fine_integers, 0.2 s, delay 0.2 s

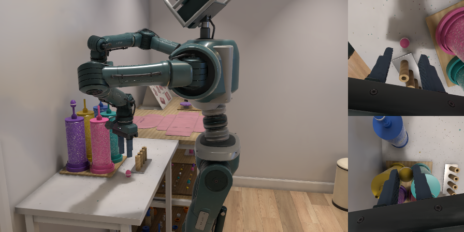R 489 -103 328, 7 -33 -94, -97 -23 1, 23. L 329 91 106, 0 1 -100, 79 -61 -1, 43. Base. Camera -74 1303 587, 16 -95 -25, -99 -17 0
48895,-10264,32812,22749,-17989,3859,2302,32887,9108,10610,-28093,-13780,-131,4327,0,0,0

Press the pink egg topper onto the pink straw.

54796,-4980,33213,24500,-16094,4254,1102,32672,8837,6417,-27133,-15677,-202,4327,-18,0,0
